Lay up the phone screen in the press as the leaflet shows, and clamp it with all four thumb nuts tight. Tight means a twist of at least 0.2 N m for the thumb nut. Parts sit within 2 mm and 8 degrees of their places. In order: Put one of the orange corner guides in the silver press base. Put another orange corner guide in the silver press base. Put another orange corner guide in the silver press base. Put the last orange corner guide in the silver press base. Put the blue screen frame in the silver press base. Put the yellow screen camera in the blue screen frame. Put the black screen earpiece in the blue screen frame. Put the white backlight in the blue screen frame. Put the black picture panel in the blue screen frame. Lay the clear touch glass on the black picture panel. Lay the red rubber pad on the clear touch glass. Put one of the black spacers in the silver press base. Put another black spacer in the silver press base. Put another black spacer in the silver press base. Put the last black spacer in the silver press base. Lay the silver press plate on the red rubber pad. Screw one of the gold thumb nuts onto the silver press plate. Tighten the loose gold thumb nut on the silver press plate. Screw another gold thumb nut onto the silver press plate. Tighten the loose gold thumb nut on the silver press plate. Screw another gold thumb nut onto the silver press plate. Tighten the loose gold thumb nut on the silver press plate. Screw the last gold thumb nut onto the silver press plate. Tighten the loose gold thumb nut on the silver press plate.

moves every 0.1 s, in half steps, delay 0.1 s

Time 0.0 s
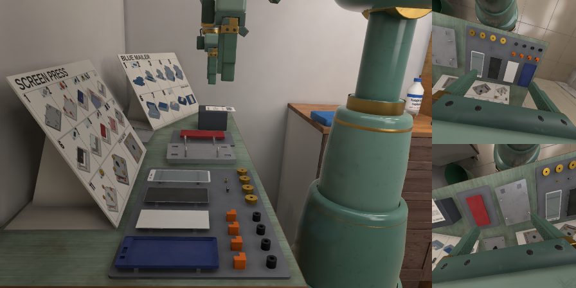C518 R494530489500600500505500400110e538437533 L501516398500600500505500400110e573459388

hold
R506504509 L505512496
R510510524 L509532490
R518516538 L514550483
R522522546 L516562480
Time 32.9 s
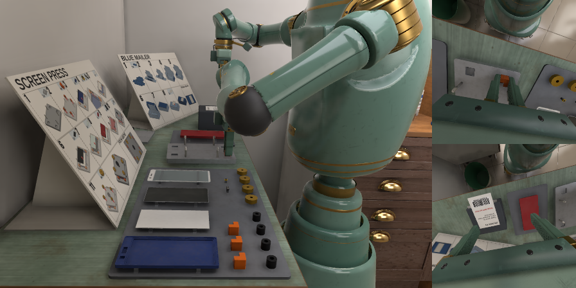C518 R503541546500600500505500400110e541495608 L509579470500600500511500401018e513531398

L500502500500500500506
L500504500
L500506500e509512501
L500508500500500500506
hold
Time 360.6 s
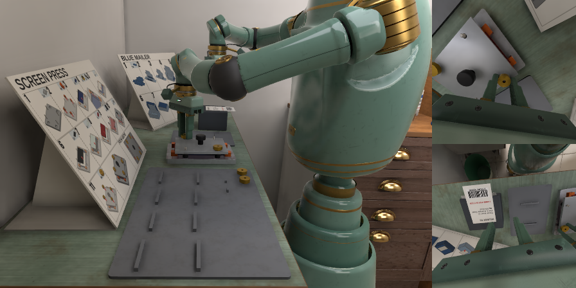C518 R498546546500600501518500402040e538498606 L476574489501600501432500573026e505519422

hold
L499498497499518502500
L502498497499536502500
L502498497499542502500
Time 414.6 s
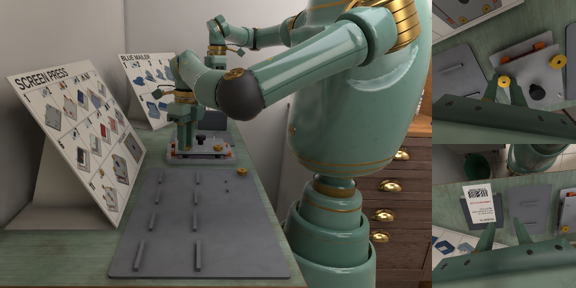C518 R498547546500600501518500402040e538498606 L479573462500600500549499587025e509524396

L499498497500518500500
L499498497499520502500
L499500497499522502500
L501500496500520500500
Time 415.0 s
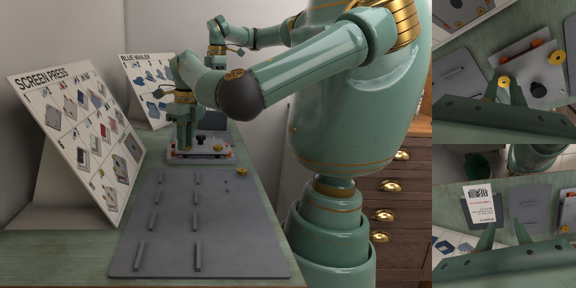C518 R498546546500600501518500402040e538498606 L479573462500600501557499582024e509524396

L502500497500516500500
hold
hold
L499500497498504499515
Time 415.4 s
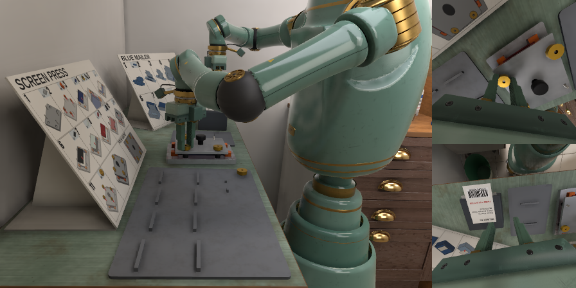C518 R498547546500600501518500402040e538498606 L479573462500600501564499576024e510524396

L499500497498504499512
L501498498
hold
hold
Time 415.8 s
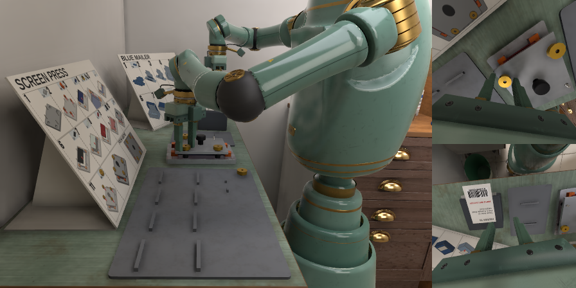C518 R498546546500600501518501402040e538498606 L479573462501600500566499575036e509524396

hold
L502492501500490500500
L502482501500480500500
L502476501500474500500
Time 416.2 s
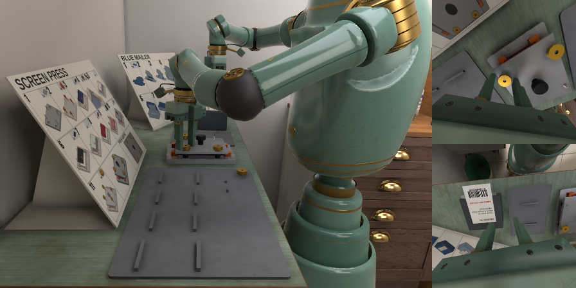C518 R498546546500600501518501402040e538498606 L479572462501600500562500579036e509524396

L504472501500468500500
L509476497500464500500
L516484491500464500500
L523494487500464500500
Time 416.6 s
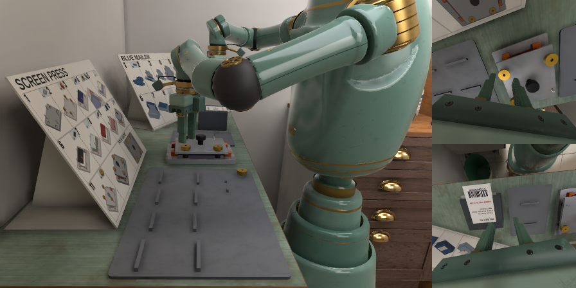C518 R498546546500600501518500402040e538498606 L480567462500600500541500591036e507519395

L529500486500464500500e507498478
L530500484500464500500e507500478
L529500486498464499500
L529502486498464499500
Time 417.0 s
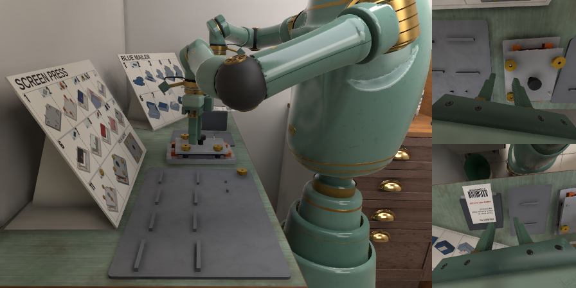C518 R498547546500600501518500402040e538498606 L486567458500600500514500599036e508518390

L531500487500464500500
L532500485500464500500
L532498485501464498500
L532498485501464498500
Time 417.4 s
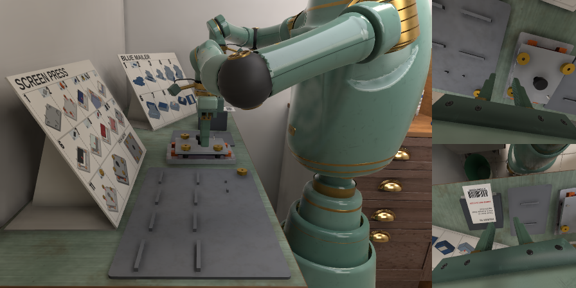C518 R498546546500600501518500402040e538498606 L493567455500600500486500599036e509516385

L531498482500466500500
L531500482498464499500
L532500485498464499500
L531500487500464500500
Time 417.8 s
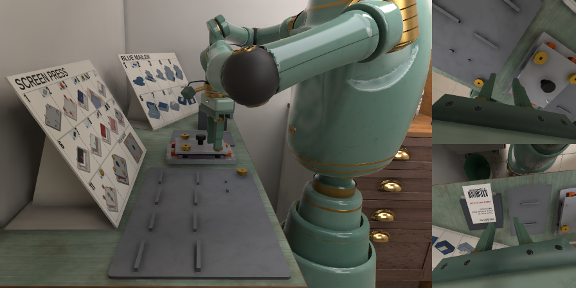C518 R498546546500600501518500402040e538498606 L499567452500600500460500592036e511514381

L531500487501464498500
L530498484501464498500e510498482
L528500483498464499500e511498483
L528502483498464499500e510496485
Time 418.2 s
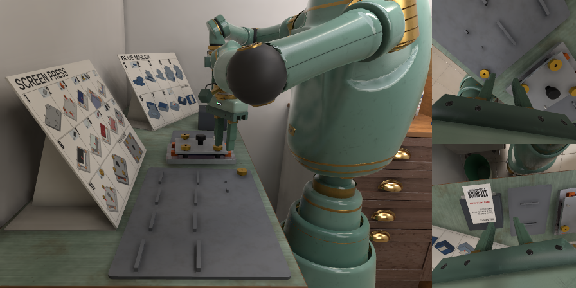C518 R498546546500600501518500402040e538498606 L506567448500600501436499577036e513512377

L531504487500466500500
L529508489500466500500
L525514488500464500500
L521518490500464500500
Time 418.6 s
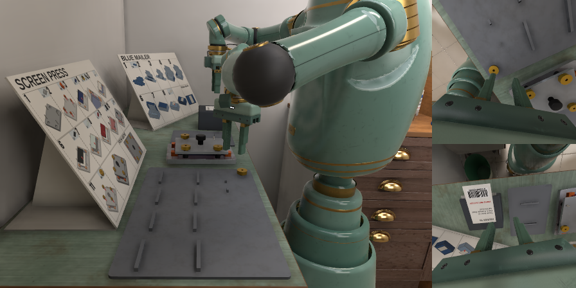C518 R498546546500600501518500402040e538498606 L512568445500600500418499557036e515512373

L519522489498464499500
L518524491501464498500
L514528493500466500500
L510528492500474500500
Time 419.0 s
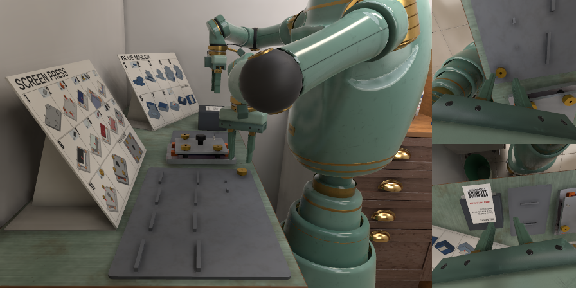C518 R498546546500600501518500402040e538498606 L516574443500600500405500532036e517514371

L509528494500482500500
L506524494500490500500
L504518498
L502512501
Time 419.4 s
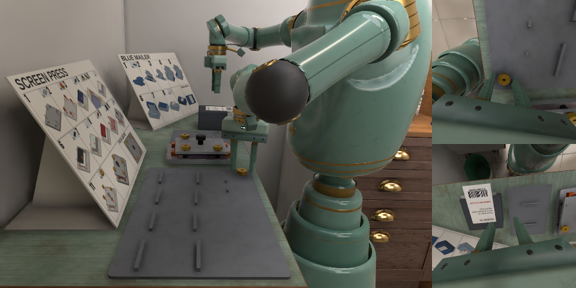C518 R498546546500600501518500402040e538498606 L517580442500600500402500521036e520518370

L502508501
hold
hold
hold
L500498500500500500497
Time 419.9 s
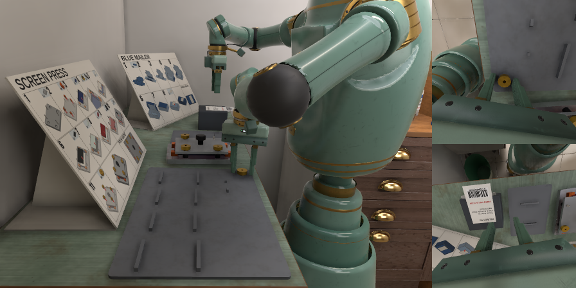C518 R498546546500600501518501402040e538498606 L517581442500600500402500521036e520519370

hold
hold
L502500501500500500497
hold
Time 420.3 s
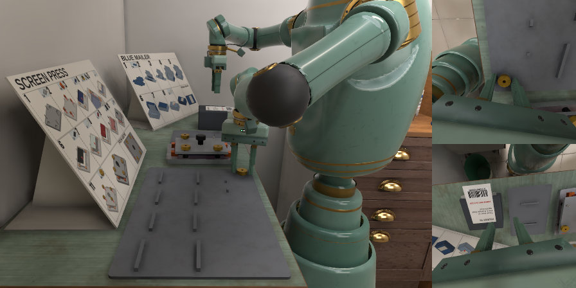C518 R498546546500600501518501402040e538498606 L517581442500600500402500521030e520519370

L500500500500500500497
hold
L501498498500500500497
hold
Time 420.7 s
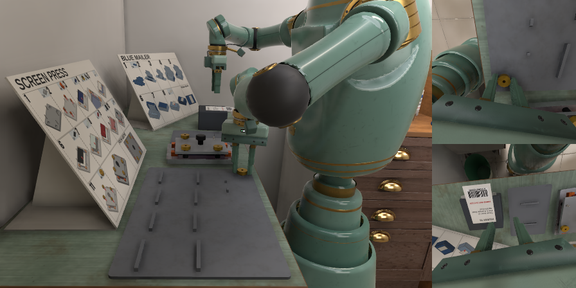C518 R498546546500600501518500402040e538498606 L517581442500600500402500521026e520519370

L500500500500500500497
hold
L502498501
hold
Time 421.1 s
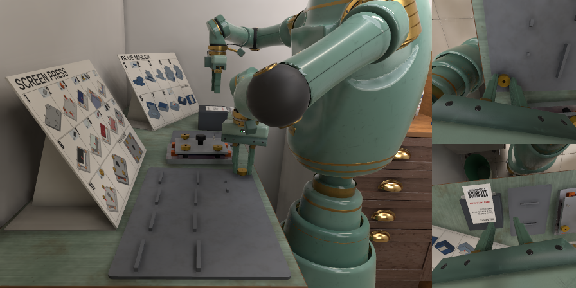C518 R498546546500600501518501402040e538498606 L517581442500600500402500521025e520519370

L500500500500500500497
L500500500
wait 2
L503490499
L503480499500498500500
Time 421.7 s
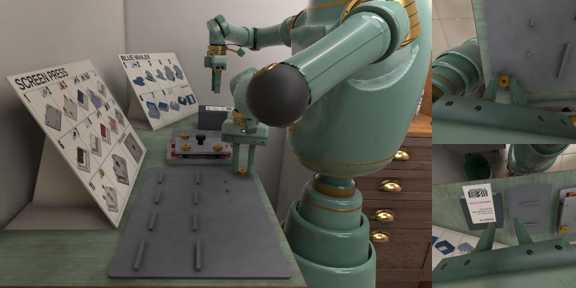C518 R498546546500600501518500402040e538498606 L517581442500600500402500521025e520519370

L499470504500488500500
L496464509500476500500
L494462515500468500500
L494464520500464500500
